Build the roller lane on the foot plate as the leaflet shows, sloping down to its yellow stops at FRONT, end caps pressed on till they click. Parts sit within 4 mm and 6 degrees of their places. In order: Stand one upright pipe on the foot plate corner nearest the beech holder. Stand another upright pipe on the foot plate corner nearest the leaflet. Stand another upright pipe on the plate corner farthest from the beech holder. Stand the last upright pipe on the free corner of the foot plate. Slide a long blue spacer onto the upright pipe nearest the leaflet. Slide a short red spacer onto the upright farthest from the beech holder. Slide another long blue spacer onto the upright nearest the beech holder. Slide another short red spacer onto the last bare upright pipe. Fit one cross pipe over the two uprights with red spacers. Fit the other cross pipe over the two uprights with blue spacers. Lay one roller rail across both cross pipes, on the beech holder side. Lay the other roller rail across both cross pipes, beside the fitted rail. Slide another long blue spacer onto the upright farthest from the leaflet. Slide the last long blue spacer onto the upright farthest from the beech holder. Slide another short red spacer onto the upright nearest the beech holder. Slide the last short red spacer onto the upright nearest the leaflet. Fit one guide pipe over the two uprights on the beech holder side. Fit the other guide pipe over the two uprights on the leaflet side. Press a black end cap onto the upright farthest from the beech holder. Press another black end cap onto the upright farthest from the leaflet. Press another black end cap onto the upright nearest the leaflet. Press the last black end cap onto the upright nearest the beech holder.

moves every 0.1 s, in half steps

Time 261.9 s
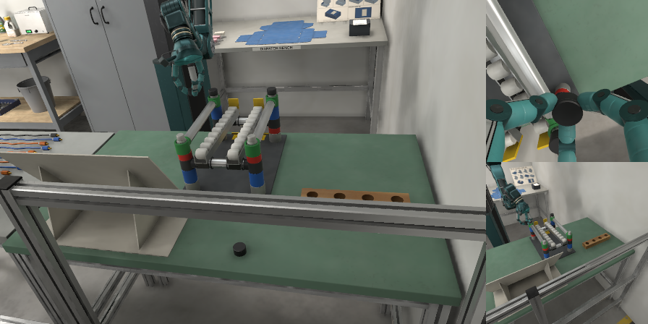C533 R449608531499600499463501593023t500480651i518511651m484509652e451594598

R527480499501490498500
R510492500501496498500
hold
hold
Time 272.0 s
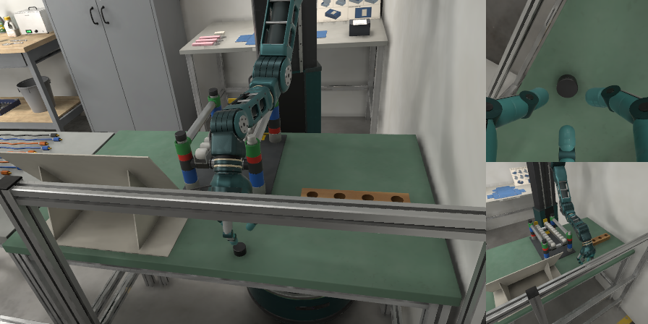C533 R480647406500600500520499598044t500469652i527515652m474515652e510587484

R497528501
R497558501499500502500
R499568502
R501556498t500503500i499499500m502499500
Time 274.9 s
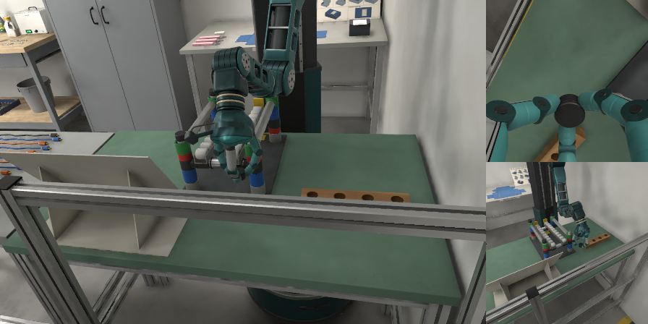C533 R485619426500600499515501599023t500483651i519511651m482510651e514594495

R528448607503494499500
R529466613502494497500
R527478609
R523486594503498499500
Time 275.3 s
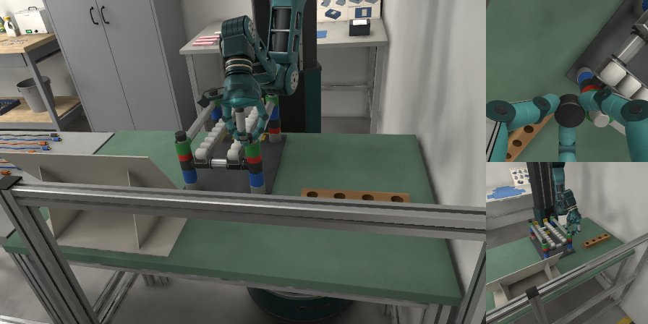C533 R491610449500600499511501599023t500483651i519511651m482510651e517599507

R517502567
R510514541
R505514521t500523486i470484480m530484479
Rt500517491i477487486m524487486
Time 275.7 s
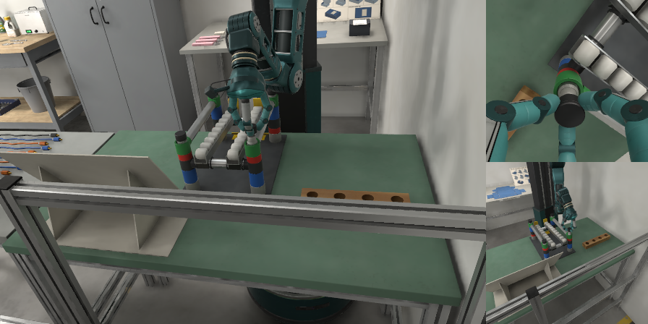C533 R493611460500600499511501599023t500483651i519511651m482510651e521601515

Rm524487486
Rm524487486
R499500497501500498500t500518491m524487486
R499506497
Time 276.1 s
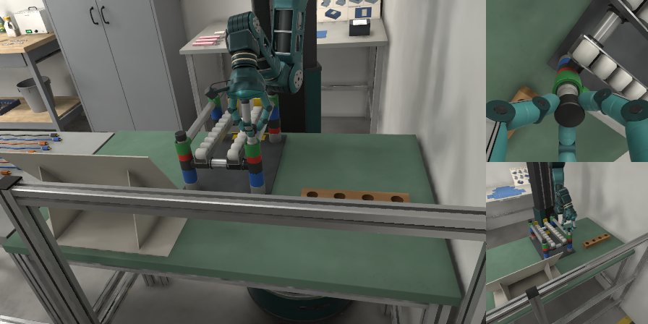C533 R493611459500600500511500599023t500482652i519511651m482510652e521601515

R498514496
R498516496
R499514497
R500512500
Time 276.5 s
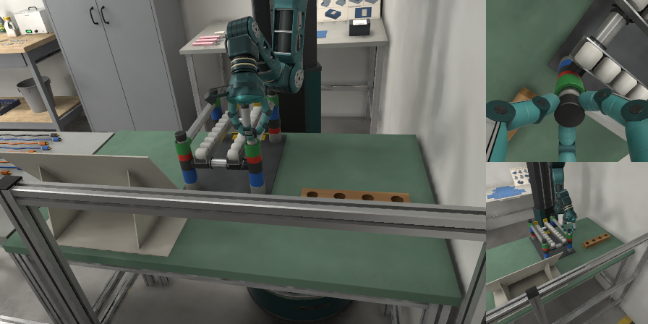C533 R493614459501600500511500599023t500482652i519511651m482510652e522601516

R502514501
R500516500
R500518500
R502520501
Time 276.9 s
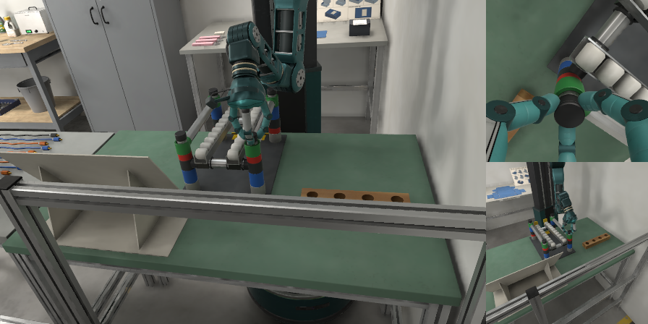C533 R493617459500600500511500599023t500482652i519511651m482510651e523602518

R502526501t500521489i474486484m527486483
R502526501503500499500t500524486i471484481m529483479
R500520500t500526484i469482478m532482477
R500510500i469482479
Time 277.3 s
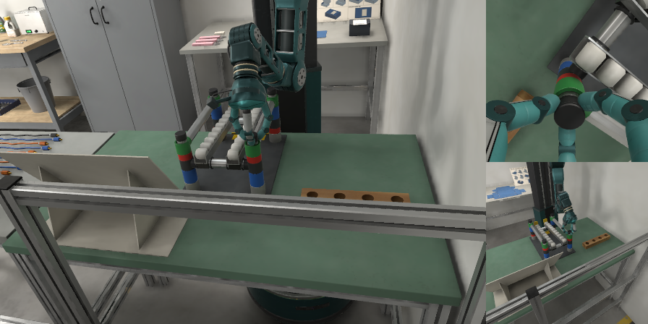C533 R493617459500600499511501599023t500483651i519511650m482510651e523602519

R500500500
R500500500
hold
hold
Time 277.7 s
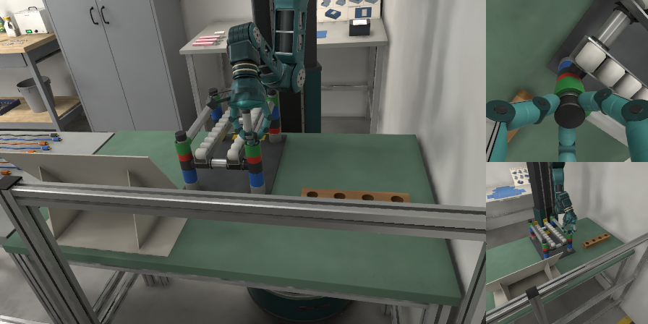C533 R493617459500600500511500599023t500483651i519511651m482510651e523602518

R502500501t500520489i475486485m525485484
R500498500t500507497i491495496m509495496
Rt500499500i500500501m500500501
R499496497t500499500i501500500m499500500
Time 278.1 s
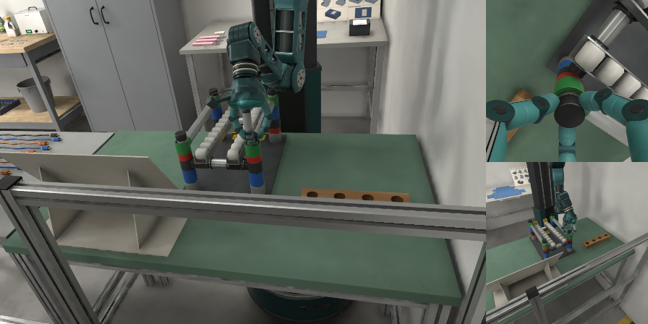C533 R493617459500600501511499599025t500481652i520511651m481511652e523602518

R500484500t500499500i501501500m499501500
R500468500t500499499i501501499m499501499
R498452499t500493499i505503499m496503499
R497444493t500494500i502501500m498501500
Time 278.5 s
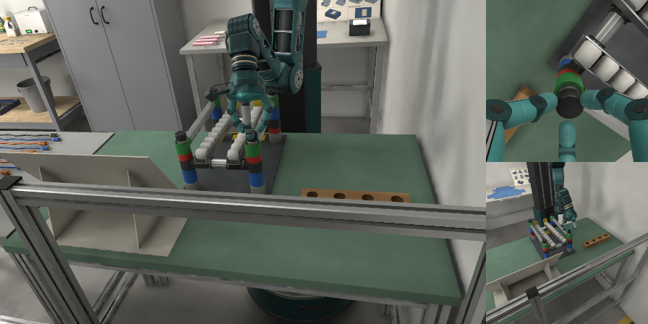C533 R493611459500600500511500599030t500479651i522513651m479512651e520601514

R489454478t500490501i507504501m493504501
R480468459t500488501i510506501m490506501
R470474445t500484501i515508501m485508501
R466474437i511506500m489506500
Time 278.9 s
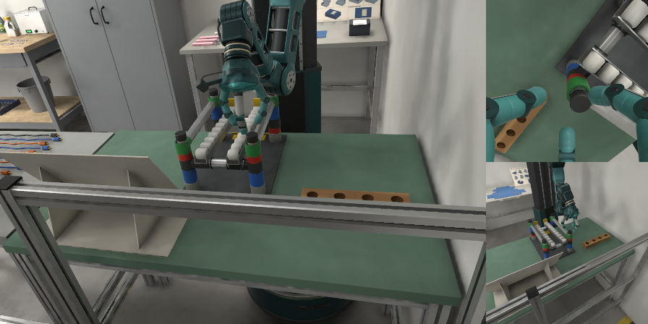C533 R489603451500600501511499599055t500464652i532518652m469518652e513597503

R468478441t500492500i505503500
R473482452t500497500
R485488473
hold
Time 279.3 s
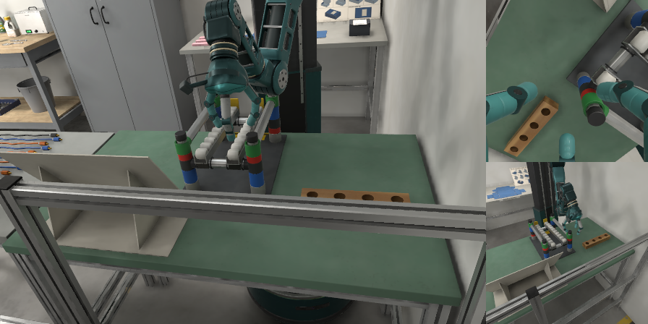C533 R484599441501600501511499599069t500457652i537522652m463521652e508592494

hold
hold
hold
hold
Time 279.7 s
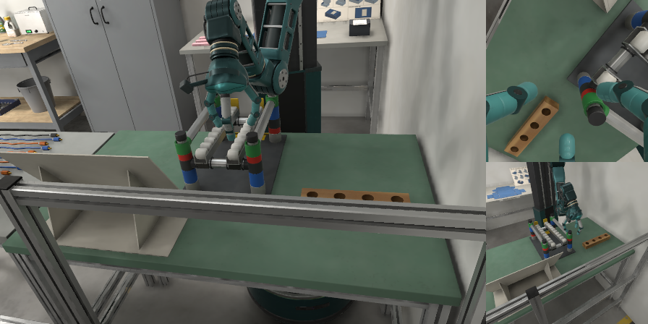C533 R484599441500600501511499599069t500457652i537522652m463521652e508592494

hold
hold
hold
hold
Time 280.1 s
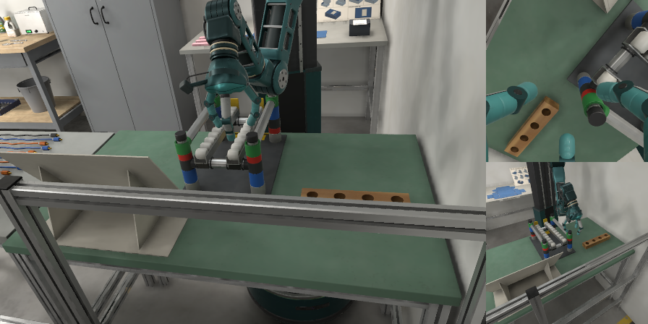C533 R484599441500600500511499599069t500457652i537522652m463521652e508592494

hold
hold
hold
hold
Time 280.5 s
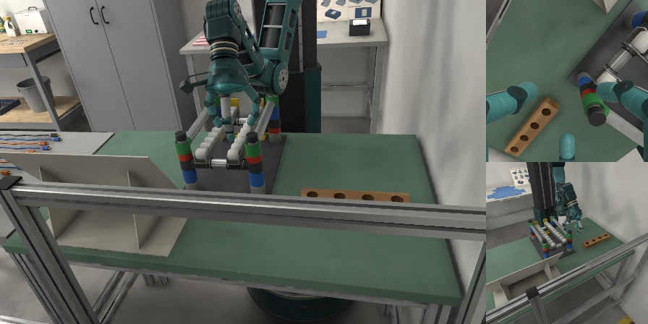C533 R484599441500600500511499599069t500457652i537522652m463521652e508592494

done
